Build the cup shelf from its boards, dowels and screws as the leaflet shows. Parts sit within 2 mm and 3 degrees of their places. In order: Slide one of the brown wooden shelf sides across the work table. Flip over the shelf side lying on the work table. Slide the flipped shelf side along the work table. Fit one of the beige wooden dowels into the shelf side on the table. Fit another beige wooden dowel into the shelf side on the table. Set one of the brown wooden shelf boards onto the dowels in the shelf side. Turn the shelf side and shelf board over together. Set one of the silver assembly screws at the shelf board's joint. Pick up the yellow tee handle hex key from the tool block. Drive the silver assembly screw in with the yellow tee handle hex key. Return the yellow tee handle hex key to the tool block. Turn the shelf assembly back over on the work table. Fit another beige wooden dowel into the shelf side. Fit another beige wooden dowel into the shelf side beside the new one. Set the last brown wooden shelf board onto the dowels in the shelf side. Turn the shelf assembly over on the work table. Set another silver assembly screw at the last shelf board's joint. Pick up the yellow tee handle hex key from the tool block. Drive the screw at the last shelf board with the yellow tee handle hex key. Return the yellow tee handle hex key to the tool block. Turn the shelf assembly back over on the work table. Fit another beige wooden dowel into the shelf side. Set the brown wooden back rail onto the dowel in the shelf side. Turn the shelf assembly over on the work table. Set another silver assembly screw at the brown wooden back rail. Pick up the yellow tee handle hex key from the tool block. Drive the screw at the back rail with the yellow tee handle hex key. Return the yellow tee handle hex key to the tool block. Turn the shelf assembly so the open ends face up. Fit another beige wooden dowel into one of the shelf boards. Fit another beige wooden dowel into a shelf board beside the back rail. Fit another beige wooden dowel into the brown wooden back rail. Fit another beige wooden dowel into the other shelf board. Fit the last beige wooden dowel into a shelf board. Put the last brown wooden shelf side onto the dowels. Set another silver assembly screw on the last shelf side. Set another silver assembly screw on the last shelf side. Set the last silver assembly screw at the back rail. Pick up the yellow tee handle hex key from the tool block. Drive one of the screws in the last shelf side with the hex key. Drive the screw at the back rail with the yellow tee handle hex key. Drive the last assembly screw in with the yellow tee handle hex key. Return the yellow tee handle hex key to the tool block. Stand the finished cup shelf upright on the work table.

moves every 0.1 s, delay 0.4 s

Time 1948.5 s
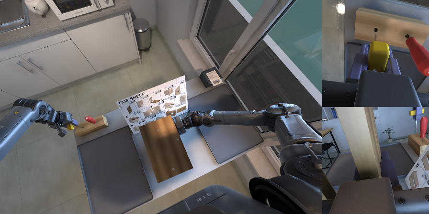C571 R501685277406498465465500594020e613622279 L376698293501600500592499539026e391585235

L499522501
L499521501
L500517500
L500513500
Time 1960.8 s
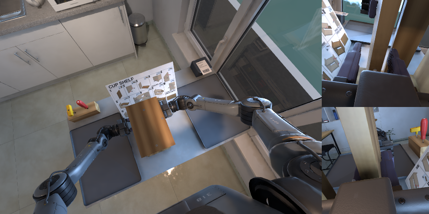C571 R481685298407496464464500593020e590627286 L472700296593500536536500407047e414631217

hold
hold
hold
hold
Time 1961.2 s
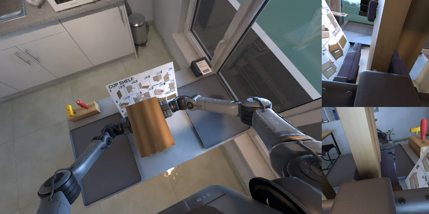C571 R481685298407496464464500593020e590627286 L477700297593500536536500407047e417631219

hold
L500501499500500500460
L500501498500501500460
L501500499500501500460
hold
L500500500500500500462
hold
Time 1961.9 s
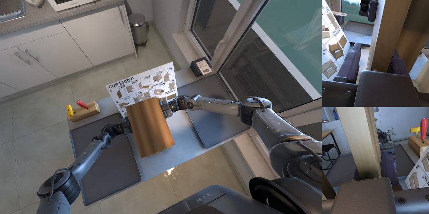C571 R481686298407496464464500593020e590627286 L476700297593500536536500407047e417631219

hold
hold
hold
hold
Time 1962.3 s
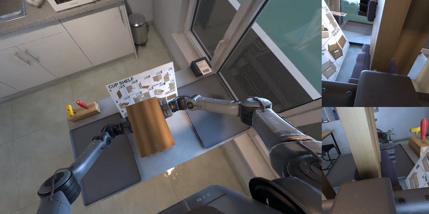C571 R481686298407496464464500593020e591627286 L477700297594500535535500406021e417631219

hold
hold
hold
L500500499
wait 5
R500498500 L500499499
R500496500 L500496499
R500492500 L500493499
R500489502 L500489500
R499486503 L500486502
R498486504 L499485501
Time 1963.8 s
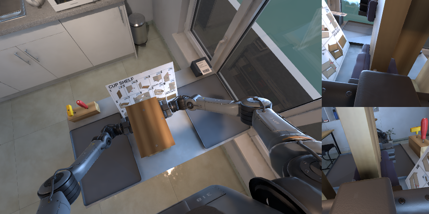C571 R481685298407496464464500593020e591627286 L477700297593500536536500407021e417631219

R499487503 L500488501
R500491503 L501492500
R500494504
hold
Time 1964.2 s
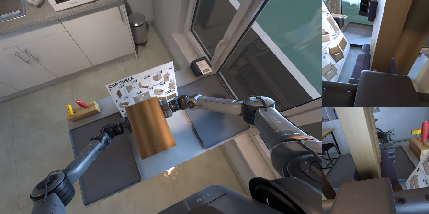C571 R481682298407496464464497593020e593625287 L477697297593500536536503407021e412629218

hold
R499496503 L500497500
hold
hold
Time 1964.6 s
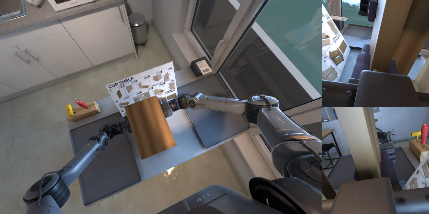C571 R481680298407496464464497593020e595624287 L477694297593500536536502407021e410628217

R500493501500500499500 L501495499499501499500
R501489498502500500500 L502490497502501500500
R503483494505500502500 L503484495505501502500
R504478490508500503500 L504480493507501503500
R506476487510500503500 L506477491509501504500
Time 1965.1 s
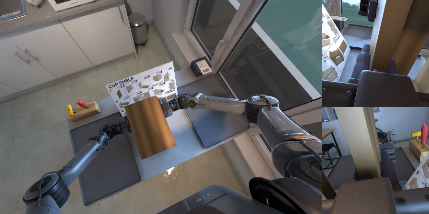C571 R481679297407496464464497593020e595624287 L477694296593500536536503407021e410628217

R507476486510500504500 L507476490510500504500
R507478486510499504500 L506477490510500504500
R506480487511500504500 L505476491510501504500
R505483487511500504500 L505478492510501504500
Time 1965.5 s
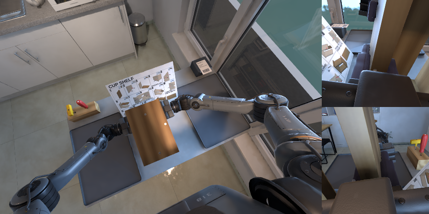C571 R483673293407497463464483592020e600621287 L478687294593500536536517408021e404625214

R505486486511500504500 L505480491510501503500
R506488486510500503500 L506482491510501503500
R506490487510499503500 L506483491510501503500
R506492488511499504500 L506485492511501503500
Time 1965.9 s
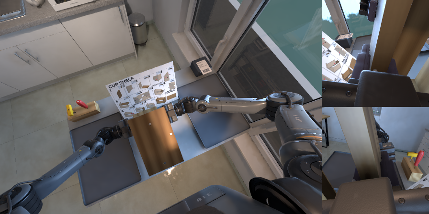C571 R487665286408496462466462586020e608616287 L480678289593502537534538414021e396618211

R506494487511500504500 L506487492511501503500
R506495486511500503500 L506488491511502503500e496494502
R506497487511499503500 L506490492511501502500
R506499489510499503500 L505492493510501503500
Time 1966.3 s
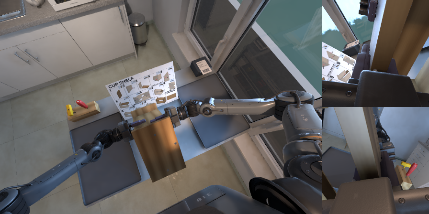C571 R490661279408496460469443576020e613612286 L482672285592502538530557424021e391613209

R505501489510499503500 L505494493510501503500
R505504489510499503500 L504497493510501503500
R506505489511499503500e500497502 L504498493510501503500
R505506489511499504500 L504499493511501504500
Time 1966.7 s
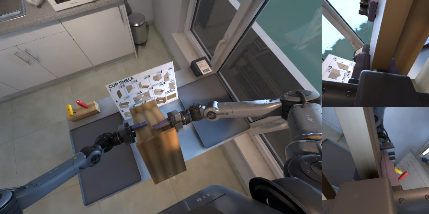C571 R493660273408497460475426563020e617610286 L484669281592502539525573437021e389611208

R505508490511498504500 L504501494511501504500
R505510490511498503500 L504503494511501504500
R505513490512499503500 L504505494511501503500e504503505
R504515491512498504500 L504507494511501503500
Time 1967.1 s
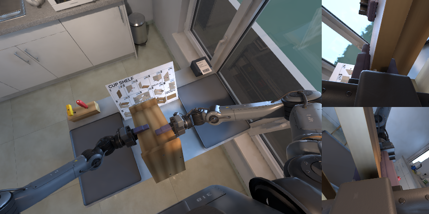C571 R496662268409497459481414548020e618609285 L486669278592501539519586452021e388610208

R504518493512498504500 L503509495511501504500
R504522493512498504500 L503513495511501504500
R504525494512499503500 L504517494511501504500
R504526494512499503500 L504518494511501504500
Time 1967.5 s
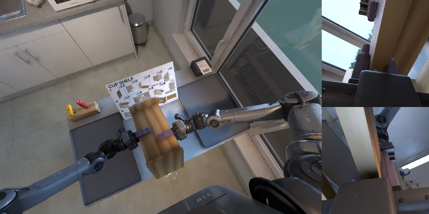C571 R498668263409499459488405530020e617610285 L488672274592501539512595470021e389611209

R504525496512499503500 L503517495510501504500
R503520497509499502500 L502513497507501503500
R502514499506499500500 L501507499504501501500
R501507500 L500501500502501500500
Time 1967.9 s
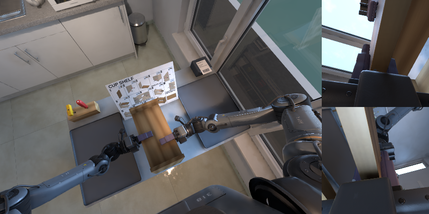C571 R500678260409499458496401511020e614614284 L490680272592501540504599488021e393615210

hold
R500500501502499498500
hold
hold
